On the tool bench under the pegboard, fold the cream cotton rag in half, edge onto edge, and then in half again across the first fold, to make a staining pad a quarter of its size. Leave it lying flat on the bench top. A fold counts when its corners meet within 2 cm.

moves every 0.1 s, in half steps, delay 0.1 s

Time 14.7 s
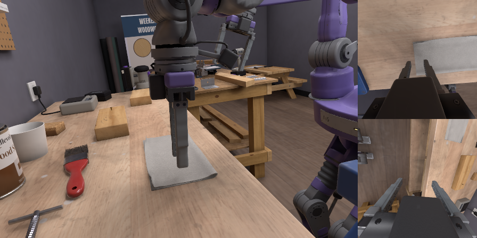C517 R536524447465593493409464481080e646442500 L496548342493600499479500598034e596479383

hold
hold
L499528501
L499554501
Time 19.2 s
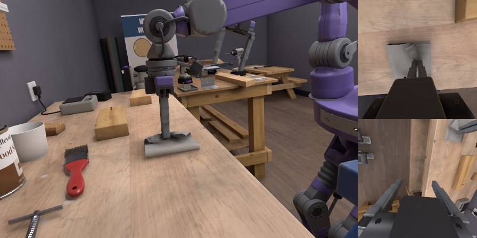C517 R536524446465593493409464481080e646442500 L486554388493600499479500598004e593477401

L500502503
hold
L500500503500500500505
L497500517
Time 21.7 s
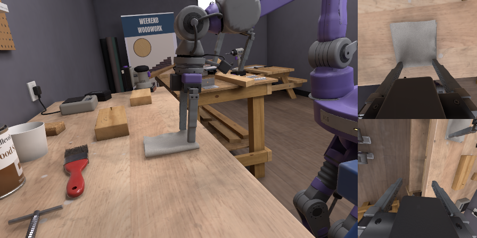C517 R536524446465593493409464481080e646442500 L499555386486599497479500598080e606463401

L497502500
L487472498
L473450495
L439456486
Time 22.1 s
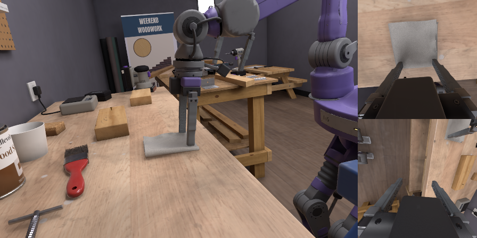C517 R536524446465593493409464481080e646442500 L498555386487599497479500598080e605464401

L408478480
L408512480
L430536485
L462542492
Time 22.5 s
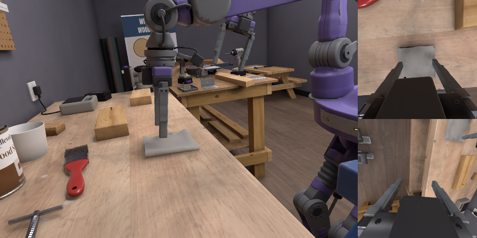C517 R536524446465593493409464481080e646442500 L484549384487599497479500598080e593478399

L489536497
L499522499
hold
hold
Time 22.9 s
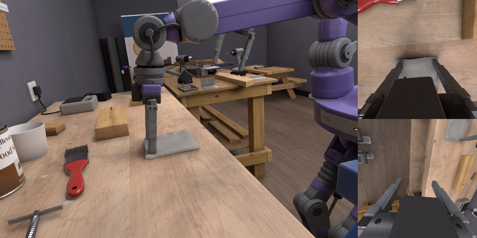C517 R536524446465593493409464481080e646442500 L477557382487599497479500598080e588485398

hold
L503474500
L511446500
L528424503
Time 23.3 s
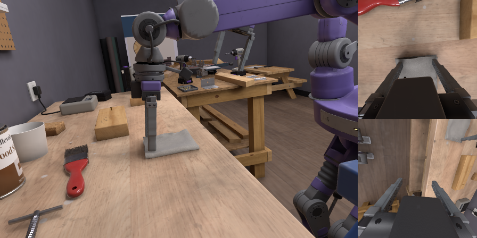C517 R536524446465593493409464481080e646442500 L477555382487599498479500598080e589485398

L548414504
L568418507
L580430509
L589442509
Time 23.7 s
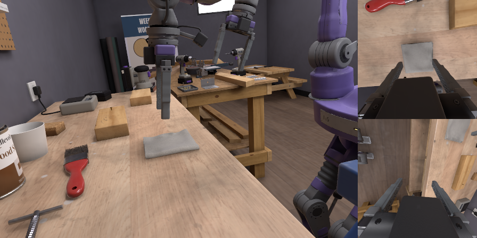C517 R536524446465593493409464481080e646442500 L487538383486599497479500598080e598471399

L596452508
L600460509
L599466510
L578476509
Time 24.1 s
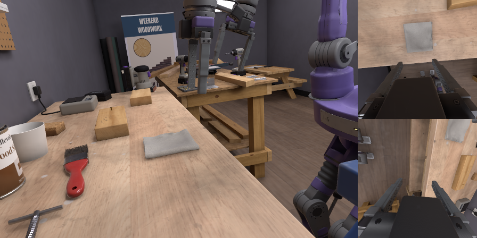C517 R536524446465593493409464481080e646442500 L510526385486599497479500598080e618454402

L555486505
L527494502
hold
L500500500
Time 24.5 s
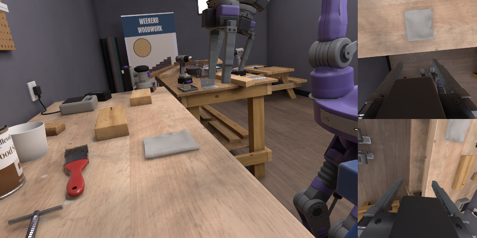C517 R536524446465593493409464481080e646442500 L520524386486599497479500598080e630448403

hold
hold
hold
hold
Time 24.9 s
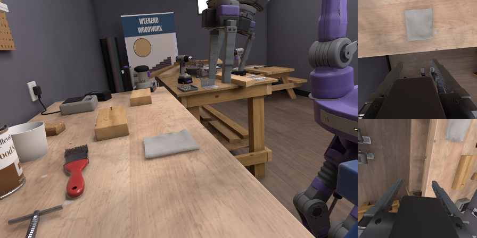C517 R536524446465593493409464481080e646442500 L520524386486599497479500598080e630448403

hold
hold
hold
hold
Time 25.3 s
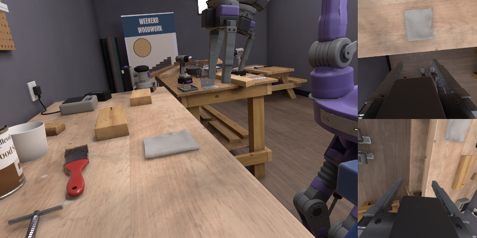C517 R536524446465593493409464481080e646442500 L520524386487599497479500598080e630448403

done
